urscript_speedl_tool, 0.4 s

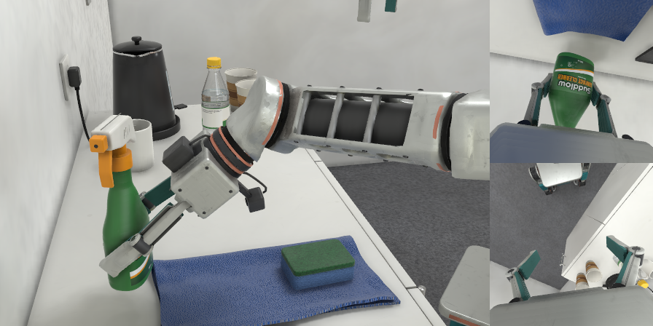R 291 191 1163, 0 100 0, -57 0 -82, 144. L -168 379 568, -77 64 -8, 10 0 -99, 79. Camera 485, 0 42 91, 100 1 0

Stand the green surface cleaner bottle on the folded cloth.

speedl(in_tool([0.000, 0.000, 0.000, 0.00, 0.00, 0.00]), a=5) # right
rq_move(0) # right
speedl(in_tool([0.137, -0.020, -0.132, 0.00, 0.00, 0.00]), a=5) # left
rq_move(133) # left
